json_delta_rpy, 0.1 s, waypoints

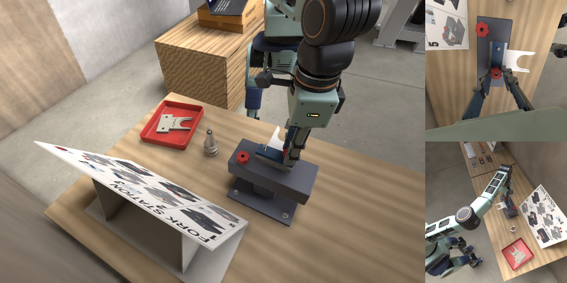R 684 -63 181, 0 -1 -100, -100 3 0, 30. Camera 1001 -170 579, -63 -13 -76, -13 99 -7

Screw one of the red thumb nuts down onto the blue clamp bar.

{"arm": {"position": {"x": 1.3, "y": 0.8, "z": 0.3}, "rotation": {"roll": 0.3, "pitch": -0.4, "yaw": -26.5}, "grip": 0.15}}
